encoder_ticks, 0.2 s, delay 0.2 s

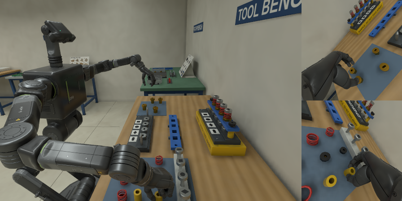R joints 72 61 -72 61 108 -57 -48, 564 -454 878, 0 0 -100, 80 61 0, 19, tips 16 31 124, 23 64 125, 6 65 125, -10 40 62, -21 39 56. L joints 86 85 -72 105 90 -64 4, 456 417 1023, 0 0 -100, -96 29 0, 45, tips 15 -17 125, 24 -77 126, 6 -77 125, -10 -40 66, -21 -39 59. Torso joints 281. Base. Camera 591 -853 1359, -9 93 -35, 100 8 -4
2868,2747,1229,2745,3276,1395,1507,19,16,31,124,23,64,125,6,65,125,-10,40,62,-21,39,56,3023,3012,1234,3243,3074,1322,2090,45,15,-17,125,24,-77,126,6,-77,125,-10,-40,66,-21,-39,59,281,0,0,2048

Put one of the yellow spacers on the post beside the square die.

2878,2752,1231,2751,3272,1384,1514,4,16,37,122,23,61,124,7,60,124,-10,41,57,-21,40,53,3023,3012,1234,3243,3074,1322,2089,46,15,-17,125,24,-77,126,6,-77,125,-10,-40,66,-21,-40,59,281,0,0,2048
